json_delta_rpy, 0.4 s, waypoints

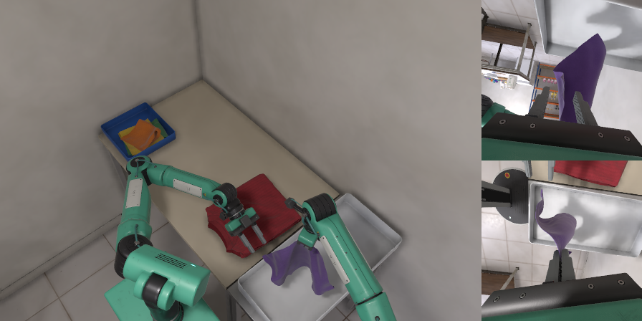R 511 -75 412, -1 0 -100, 95 31 -1, 2. L 435 73 271, 0 -86 -52, 100 0 0, 43. Base. Camera -3 -365 1543, 39 47 -79, 77 -64 0

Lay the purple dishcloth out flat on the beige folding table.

{"right": {"position": {"x": 0.2, "y": -0.1, "z": 0.0}, "rotation": {"roll": 0.0, "pitch": 0.0, "yaw": 0.4}, "grip": 0.05}, "left": {"position": {"x": 0.9, "y": -23.2, "z": -11.9}, "rotation": {"roll": 0.6, "pitch": -0.1, "yaw": 0.1}, "grip": 0.33}, "base": {"forward": 0.0, "left": 0.1, "turn_left": 0.0}}
